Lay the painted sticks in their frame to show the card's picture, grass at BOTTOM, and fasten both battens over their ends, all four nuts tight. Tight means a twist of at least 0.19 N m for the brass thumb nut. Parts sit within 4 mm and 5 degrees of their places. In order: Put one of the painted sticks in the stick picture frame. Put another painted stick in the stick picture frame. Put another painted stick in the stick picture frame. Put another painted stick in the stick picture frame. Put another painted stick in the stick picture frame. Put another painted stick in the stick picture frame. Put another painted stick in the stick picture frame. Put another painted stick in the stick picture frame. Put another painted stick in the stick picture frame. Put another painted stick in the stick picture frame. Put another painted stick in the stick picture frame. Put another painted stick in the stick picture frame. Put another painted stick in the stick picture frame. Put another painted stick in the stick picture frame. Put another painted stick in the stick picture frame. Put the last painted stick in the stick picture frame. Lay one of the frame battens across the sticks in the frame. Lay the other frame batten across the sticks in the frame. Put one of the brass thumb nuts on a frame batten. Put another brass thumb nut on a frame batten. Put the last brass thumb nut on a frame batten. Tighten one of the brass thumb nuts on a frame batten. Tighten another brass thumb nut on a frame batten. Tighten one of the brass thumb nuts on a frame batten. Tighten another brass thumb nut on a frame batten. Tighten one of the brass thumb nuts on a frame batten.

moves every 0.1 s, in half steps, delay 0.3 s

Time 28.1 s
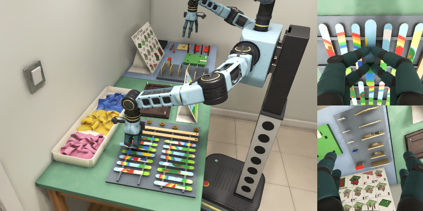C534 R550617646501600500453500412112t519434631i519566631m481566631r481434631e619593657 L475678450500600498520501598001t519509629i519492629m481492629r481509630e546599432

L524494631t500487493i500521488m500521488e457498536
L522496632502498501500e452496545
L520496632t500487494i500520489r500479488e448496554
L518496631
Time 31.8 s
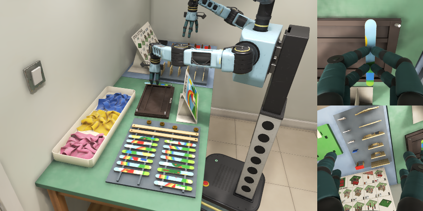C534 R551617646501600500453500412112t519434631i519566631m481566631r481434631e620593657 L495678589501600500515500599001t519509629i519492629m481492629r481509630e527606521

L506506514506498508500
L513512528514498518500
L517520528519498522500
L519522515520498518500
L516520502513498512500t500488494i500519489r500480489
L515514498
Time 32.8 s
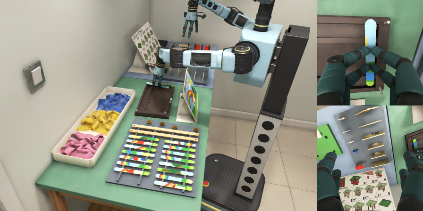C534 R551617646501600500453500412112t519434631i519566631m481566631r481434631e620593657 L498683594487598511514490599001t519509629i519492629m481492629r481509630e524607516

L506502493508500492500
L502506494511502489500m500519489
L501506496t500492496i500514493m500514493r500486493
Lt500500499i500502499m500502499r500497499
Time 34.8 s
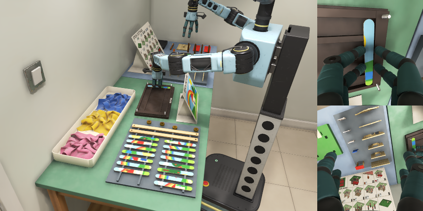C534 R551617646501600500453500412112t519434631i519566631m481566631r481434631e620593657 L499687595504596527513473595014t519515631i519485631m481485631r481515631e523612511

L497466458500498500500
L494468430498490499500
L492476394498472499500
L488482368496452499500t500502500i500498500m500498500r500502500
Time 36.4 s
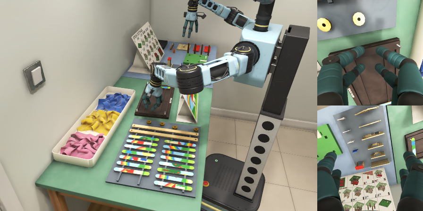C534 R550617646501600500453500412112t519434631i519566631m481566631r481434631e620593657 L491676516485599506404485525019t519517631i519483631m481483631r481517631e529600449

L484500344501398490500
L482502344503398490500
L482504346504398493500
L481506348504398493500
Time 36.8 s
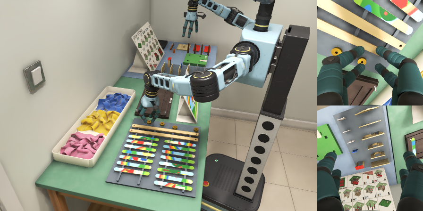C534 R550617646501600500453500412112t519434631i519566631m481566631r481434631e620593657 L488677488491600499408491463019t519517631i519483631m481483631r481517631e541600436

L484504367505406495500
L488502391505418497500
L493500419502438499500
L495500443502460501500
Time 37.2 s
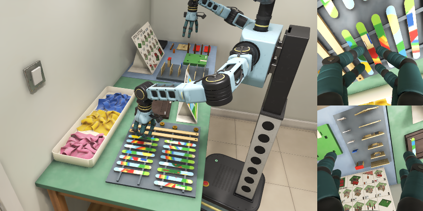C534 R550617646501600500453500412112t519434631i519566631m481566631r481434631e620593657 L486678464497600498442497419019t519517631i519483631m481483631r481517631e550598429

L498498468500480500500
hold
L502498499
hold
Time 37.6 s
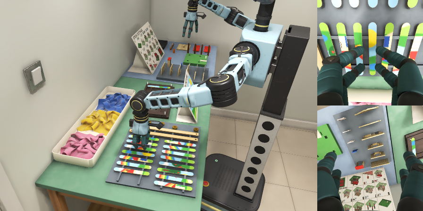C534 R550617646501600500453500412112t519434631i519566631m481566631r481434631e619593657 L484678446499600501482501402019t519517631i519483631m481483631r481517631e553598428

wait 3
L503498503
L503498505
hold
L503498503
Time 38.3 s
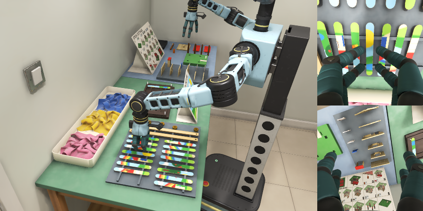C534 R550617646501600500453500412112t519434631i519566631m481566631r481434631e619593657 L484678446499600500484500401019t519517631i519483631m481483631r481517631e553598427

hold
hold
L498518499
L492538500
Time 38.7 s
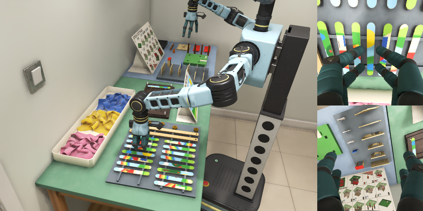C534 R550617646501600500453500412112t519434631i519566631m481566631r481434631e619593657 L484678446499600500484500401019t519517631i519483631m481483631r481517631e553598428

L492550500
L496546501
L500534500
L502522501
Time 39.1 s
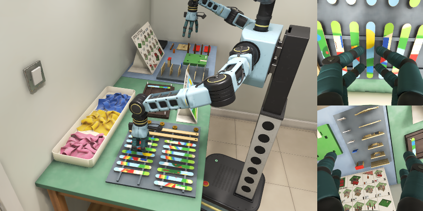C534 R551617646501600500453500412112t519434631i519566631m481566631r481434631e619593657 L483683446500600500484500401019t519517631i519483631m481483631r481517631e552598428

L504510501
Lt500496500i500505500m500505500r500494500
hold
Lt500496500i500505500m500505500
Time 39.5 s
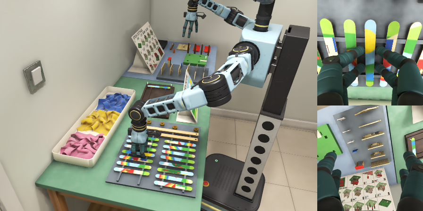C534 R550617646501600500453500412112t519434631i519566631m481566631r481434631e619593657 L482689446500600500484500401019t519517631i519483631m481483631r481517631e549600430

Lt499500500i500501500m500501500r500498499
Lt500495498i500509497m500509497r500490496
Lm500509496
Lt500495498m500510496r500490496
Lt500497499i500506497
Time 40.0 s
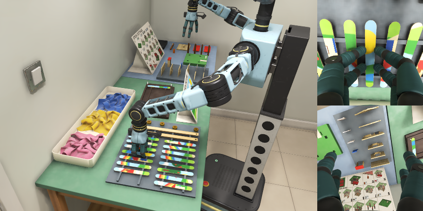C534 R550617646501600500453500412112t519434631i519566631m481566631r481434631e619593657 L482689446499600500484500401012t519514631i519486632m481485632r481514632e549600430

Lt500497500i500505498m500506498r500493498
L502496499t500497499i500506497m500507497r500492497
L502488501t500496499i500508497m500508497r500490496
L501478502t500496498i500509496m500510496r500489495
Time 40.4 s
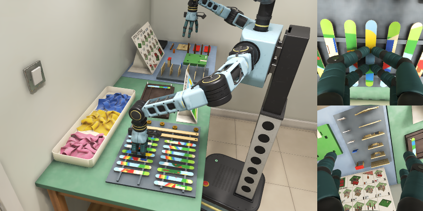C534 R551617646501600500453500412112t519434631i519566631m481566631r481434631e619593657 L482689446499600500484500401002t518510629i519492629m481491629r481509630e549600430

L504470509t500495497i500510495m500511495r500488494
L506464524t500494497i500512494m500512494r500487493
L508462539500502500500t500493497i500513494m500513494r500485493
L508464562500514500500t500492497i500514493m500514493r500484492
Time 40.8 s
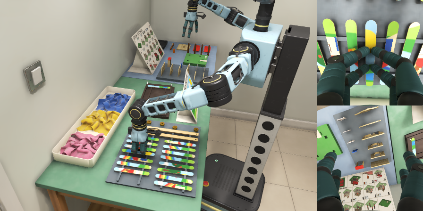C534 R550617646501600500453500412112t519434631i519566631m481566631r481434631e619593657 L482687446499600500484500401002t519509629i519492629m481491629r481509630e549599430

L508470583500530500500t500491496i500515492m500516492r500483491
L509476604500550500500i500516492r500482491
L512480617500566500500t500490495i500518491m500518491r500481490
L513486626501578498500t500489495i500519490m500519490r500480489
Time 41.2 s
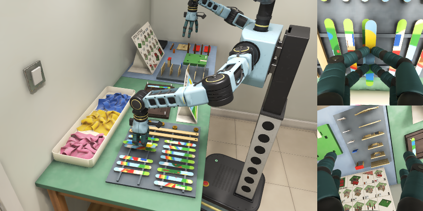C534 R550617646501600500453500412112t519434631i519566631m481566631r481434631e619593657 L483680454499600500479500402001t519509629i519492629m481491629r481509630e550598429

L515488628501584498500t500488494i500520489m500520489r500478488
L515490628502586499500
L513490626502586501500e447506550
L514494624502588501500e445502558
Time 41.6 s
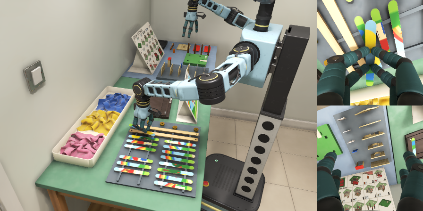C534 R550617646501600500453500412112t519434631i519566631m481566631r481434631e619593657 L484677476500600500441500419001t519509629i519492629m481491630r481509630e545599433

L514496624502588501500e445508566
L514498624500588500500e445510574
L513500626500586500500e447508581
L515498628502586501500e452510586
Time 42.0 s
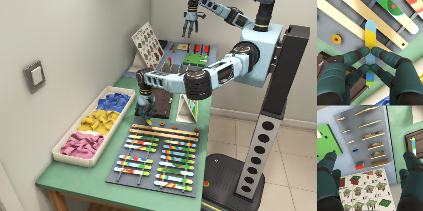C534 R550617646501600500453500412112t519434631i519566631m481566631r481434631e619593657 L486676499500600501407500463001t519509629i519492629m481491630r481509630e535601442

L516498631502586501500e456510594
L517500629502588501500e459510603
L515502628502588501500
L515502626502588501500
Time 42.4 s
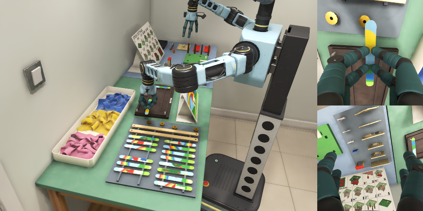C534 R550617646501600500453500412112t519434631i519566631m481566631r481434631e619593657 L488676522501600500401501517001t519509629i519492629m481491630r481509630e526602456

L518504623501586502500
L516502623501586502500
L512500623501586502500
L510500621502588501500
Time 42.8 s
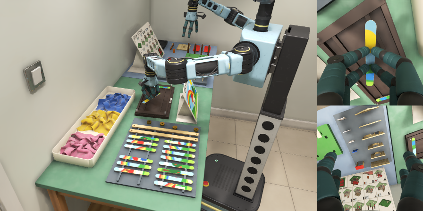C534 R550617646501600500453500412112t519434631i519566631m481566631r481434631e620593657 L490677546502600500426501567001t519509629i519492629m481491630r481509630e519604475

L511502613502586501500
L510502598502576501500
L511502582503564503500
L507500564503546503500
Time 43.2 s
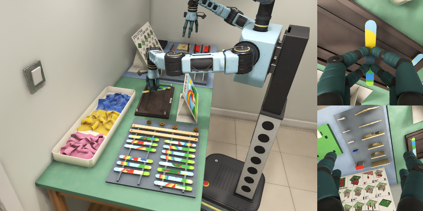C534 R551617646501600500453500412112t519434631i519566631m481566631r481434631e620593657 L492677569502600499472501596001t519509629i519492629m481491630r481509630e519606496

L504500547501530502500
L501500525502516501500
L502500509
hold
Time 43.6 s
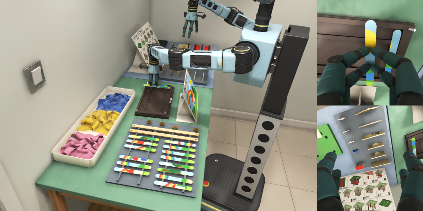C534 R551617646501600500453500412112t519434631i519566631m481566631r481434631e620593657 L493678584501600499510501600001t519509629i519492629m481491630r481509630e523607513

hold
hold
hold
hold
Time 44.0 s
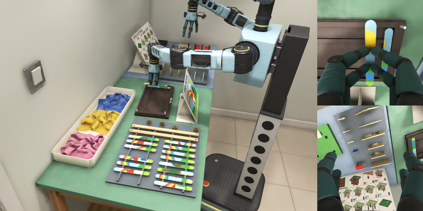C534 R551617646501600500453500412112t519434631i519566631m481566631r481434631e620593657 L493678586501600500515500599001t519509629i519492629m481491630r481509630e525608517

L499498496
L500500494
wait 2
L501498496
hold
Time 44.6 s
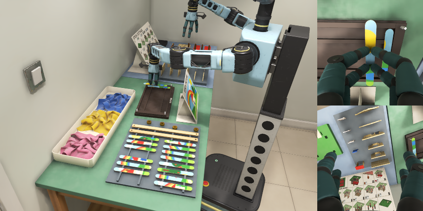C534 R551617646501600500453500412112t519434631i519566631m481566631r481434631e620593657 L493678586501600500514500599001t519509629i519492629m481491630r481509630e525608517

hold
L510508509508500510500
L519518520514500518500
L523526521519498522500
L522524512518498517500
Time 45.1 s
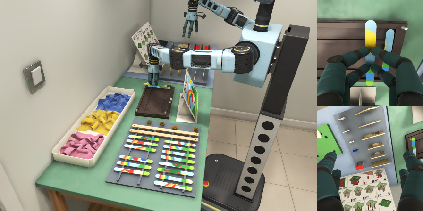C534 R551617646501600500453500412112t519434631i519566631m481566631r481434631e620593657 L493678586501600500514500599001t519509629i519492629m481491630r481509630e525608517

L518520503513500512500
L513514497
L512510495
L512504495502500501500
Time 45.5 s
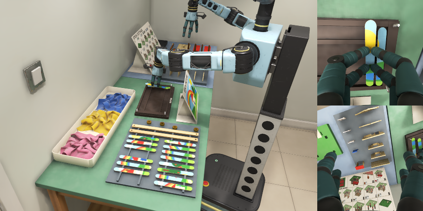C534 R551617646501600500453500412112t519434631i519566631m481566631r481434631e620593657 L496682590488599510514492599001t518509629i519492629m481491630r481509630e523609512

L512502495502500499500
L510500494505500497500
L505504495508500492500
L502506494511500489500i500519489r500479488
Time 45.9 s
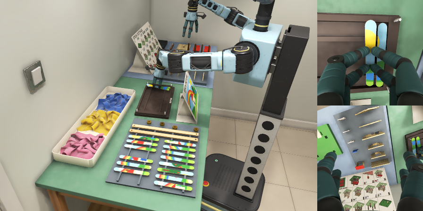C534 R551617646501600500453500412112t519434631i519566631m481566631r481434631e620593657 L498684589486598512515490598001t518509629i519492630m481491630r481509630e522610510

Lt500493497i500514493m500514493r500485492
L503502497t500501500i500503499m500503499r500497498
Lt500505502i500494501m500494501r500505501
L504500499501502498500t500506502i500493502m500493502r500507501
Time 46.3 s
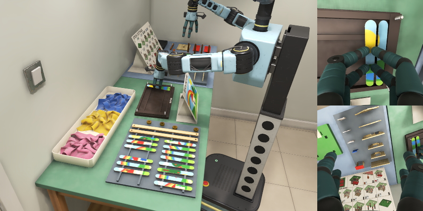C534 R550617646501600500453500412112t519434631i519566631m481566631r481434631e620593657 L499685589491598517514484598001t519509629i519492629m481491630r481509630e522611507

Lt500506502i500492502m500492502r500507501
L501500498t500503501i500496501m500496501r500504501
L497504495509502490500t500501500
L495508495516504479500
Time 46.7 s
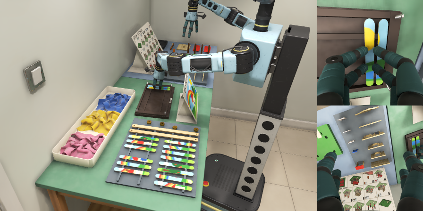C534 R551617646501600500453500412112t519434631i519566631m481566631r481434631e620593657 L499685589493598518514483598010t519514631i519487630m481487631r481513631e522611507

L495508496516504479500
L498504501510502486500
L500500506
L502498509502500499500
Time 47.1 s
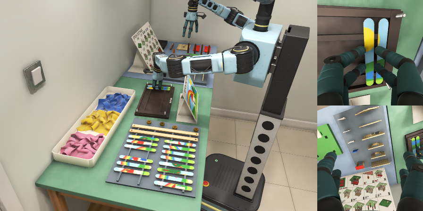C534 R551617646501600500453500412112t519434631i519566631m481566631r481434631e620593657 L499686589501597524514476596014t519515631i519485631m481485631r481515631e522613505

hold
hold
L501492496
L502484494
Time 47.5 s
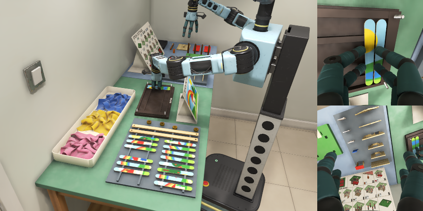C534 R551617646501600500453500412112t519434631i519566631m481566631r481434631e620593657 L499687590505596527514473595014t519515631i519485631m481485631r481515631e522615505

L501476490
L499470481
L495468457
L490470429498500499500
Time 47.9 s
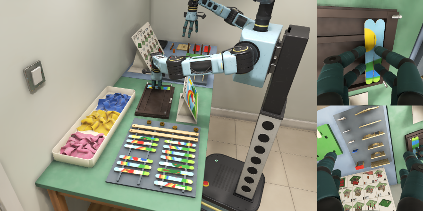C534 R551617646501600500453500412112t519434631i519566631m481566631r481434631e620593657 L499685590505596527514473595014t519515631i519485631m481485631r481515631e522614505

L484476398496500501500
L480484376492500500500t500502500i500498500m500498500r500502500
L478488361490500499500
L476488352487500501500i500498500m500498500e506476394
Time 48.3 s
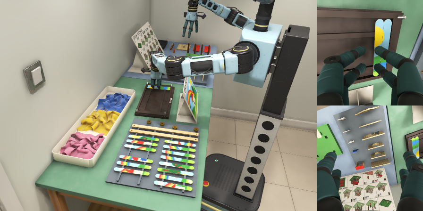C534 R551617646501600500453500412112t519434631i519566631m481566631r481434631e620593657 L497680582504596526514473595014t519515631i519485631m481485631r481515631e520611497

L474490346487502501500e515476392
L474494344487502501500e522478396
L475498342488500499500e532486399
L474498344488500499500e535482408
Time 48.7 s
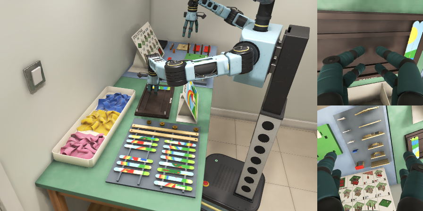C534 R551617646501600500453500412112t519434631i519566631m481566631r481434631e620593657 L493677557503598521514479597018t519517631i519483631m481483631r481517631e519608477

L476500344487500501500
L478502347487500501500
L481502348487502501500
L482502346487500501500
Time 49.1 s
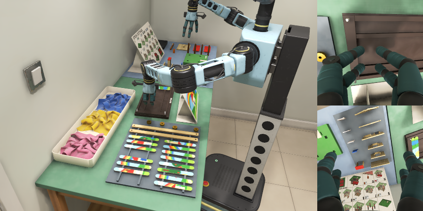C534 R551617646501600500453500412112t519434631i519566631m481566631r481434631e620593657 L488677529502599515515485598018t519517631i519483631m481483631r481517631e525604458

L481502348487500501500
L480502354487500501500
L481502372489500501500
L483500394489500501500
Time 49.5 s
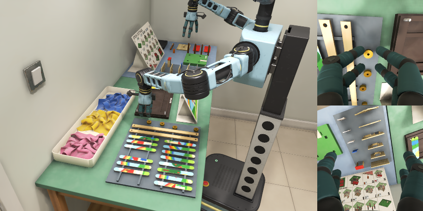C534 R550617646501600500453500412112t519434631i519566631m481566631r481434631e620594657 L485677504502600509515491598018t519517631i519483631m481483631r481517631e534602444

L486500422491500502500
L490500445
L494500469496500501500
L499500487
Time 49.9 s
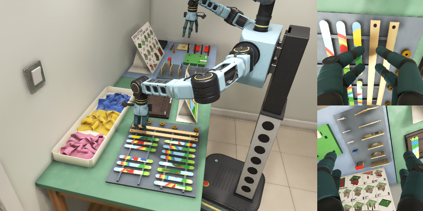C534 R550617646501600500453500412112t519434631i519566631m481566631r481434631e619594657 L481678478501600502515498599018t519517631i519483631m481483631r481517631e541600436

hold
hold
hold
hold
